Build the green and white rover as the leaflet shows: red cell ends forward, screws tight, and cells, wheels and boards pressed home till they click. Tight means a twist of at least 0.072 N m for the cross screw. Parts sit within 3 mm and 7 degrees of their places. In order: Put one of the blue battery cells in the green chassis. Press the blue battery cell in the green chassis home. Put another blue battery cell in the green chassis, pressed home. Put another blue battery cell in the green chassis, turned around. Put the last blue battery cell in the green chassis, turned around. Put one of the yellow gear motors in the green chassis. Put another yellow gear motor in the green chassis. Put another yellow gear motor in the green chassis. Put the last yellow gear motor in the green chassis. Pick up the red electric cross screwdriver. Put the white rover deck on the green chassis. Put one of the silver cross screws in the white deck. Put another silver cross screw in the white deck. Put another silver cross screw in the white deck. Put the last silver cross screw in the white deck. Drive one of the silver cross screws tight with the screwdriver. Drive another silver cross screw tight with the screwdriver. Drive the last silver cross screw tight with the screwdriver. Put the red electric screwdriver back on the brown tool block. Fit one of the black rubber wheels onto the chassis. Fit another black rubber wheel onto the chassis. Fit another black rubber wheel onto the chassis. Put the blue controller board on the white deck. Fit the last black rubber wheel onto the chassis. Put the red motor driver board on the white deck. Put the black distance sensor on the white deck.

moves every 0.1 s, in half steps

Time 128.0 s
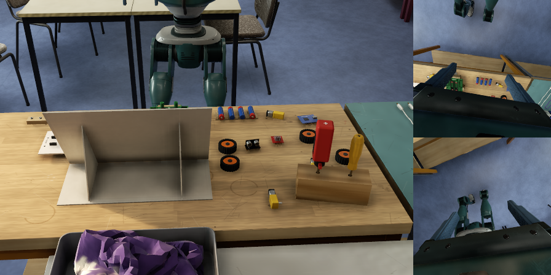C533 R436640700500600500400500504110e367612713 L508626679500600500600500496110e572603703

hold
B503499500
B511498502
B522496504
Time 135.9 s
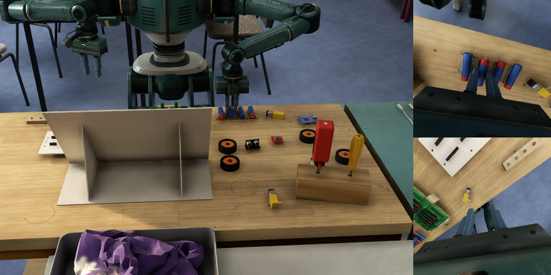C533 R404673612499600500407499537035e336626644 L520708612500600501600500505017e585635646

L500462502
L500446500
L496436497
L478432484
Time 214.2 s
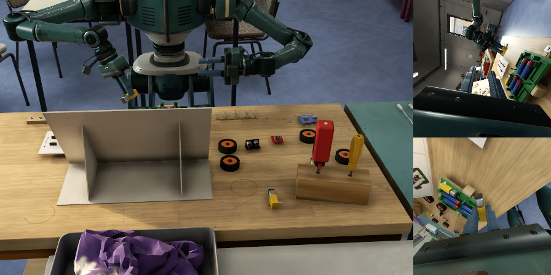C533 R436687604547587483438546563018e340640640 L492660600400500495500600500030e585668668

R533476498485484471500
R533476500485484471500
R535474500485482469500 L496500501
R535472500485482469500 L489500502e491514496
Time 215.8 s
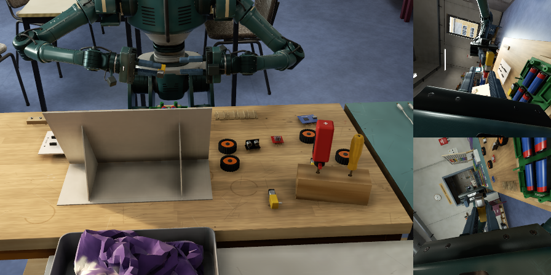C533 R463664604599513499487599508018e344660644 L477660603400500495500600500030e577677663

R524476502486488475500 L481500503
R516482501491490482500e529546499 L488502500
R508490501495494491500e518528499
R504498501 L498500502
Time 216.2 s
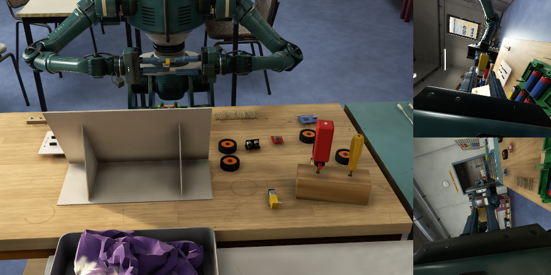C533 R466660605600500506500600501018e349670643 L474660603400500495500600500030e576678662

hold
R500500500 L500500500
hold
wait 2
L496500499
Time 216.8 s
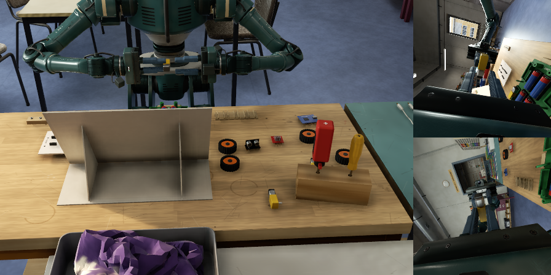C533 R466660605600500506500600501018e350670643 L474660603400500495500600500030e576678662

L492498499
L488498500
L488500500
L486500500
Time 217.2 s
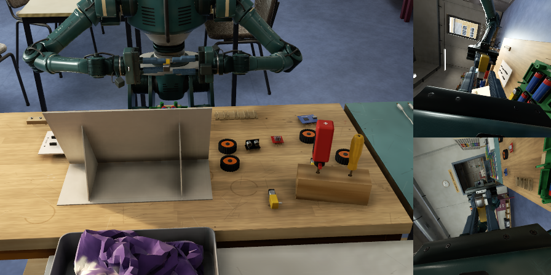C533 R466660605600500506500600501018e350670643 L471660603400500495500600500030e575678661

L486500500
L486500500
L486500500
L490500500
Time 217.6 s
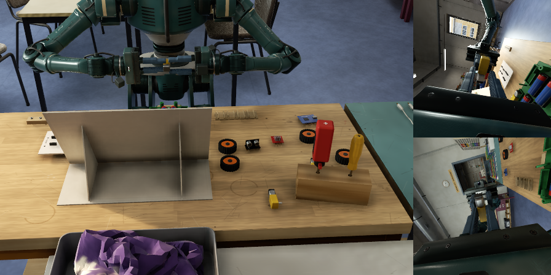C533 R466660605600500506500600501018e349670643 L468660603400500495500600500030e573679659

L492500501
hold
hold
hold
L500500500500500500493
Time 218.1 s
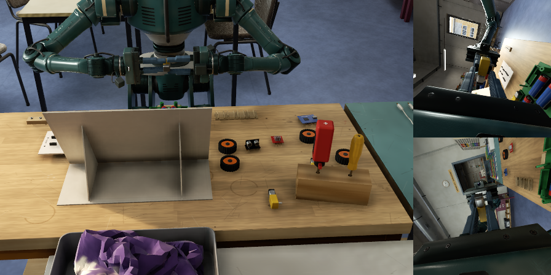C533 R466660605600500506500600501018e349670643 L467660603400500495500600500030e573679658

hold
hold
L500500500500500500493
hold
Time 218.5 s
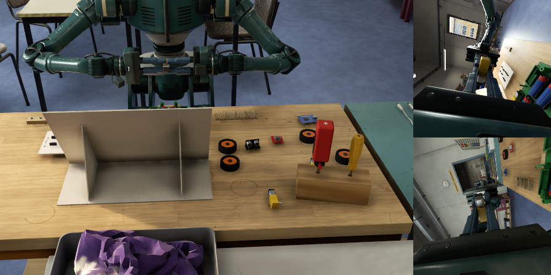C533 R466660605600500506500600501018e349670643 L467660603400500495500600500019e573679658

L500500500500500500493
hold
L500500500500500500493
L500500500500500500504
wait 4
R500500500500500500515
R500500500500500500512
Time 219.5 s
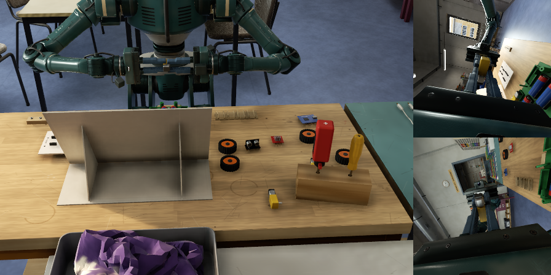C533 R466660605600500506500600501019e349670643 L467660603400500495500600500018e573679658

hold
hold
hold
hold
R480500500e493504517 L518502501
